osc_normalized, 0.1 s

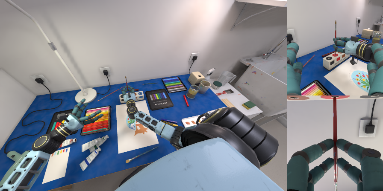R 620 -239 145, 94 -34 -3, 34 94 2, 1, tips 19 -9 131, 19 9 131, -19 10 130, -19 -9 131. L 521 25 225, 38 -93 0, -93 -38 0, 112, tips 19 66 131, 19 -66 131, -19 -66 131, -19 66 131. Base. Head -34 49. Camera 118 -44 670, 54 -37 -75, -56 -83 0

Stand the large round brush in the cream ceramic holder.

[0.001, 0.004, -0.015, 0.000, 0.000, 0.000, 1.00, 0.000, 0.000, 0.000, 0.000, 0.000, 0.000, 0.000, 0.000, 0.000, 0.000, 0.000, 0.000, 0.000, 0.000, 0.000, 0.000, 0.000, 0.000, -1.00, 0.000, 0.000, 0.000, 0.000, 0.000, 0.000, 0.000, 0.000, 0.000, 0.000, 0.000, 0.000, 0.000, 0.000, 0.000, 0.000, 0.000]
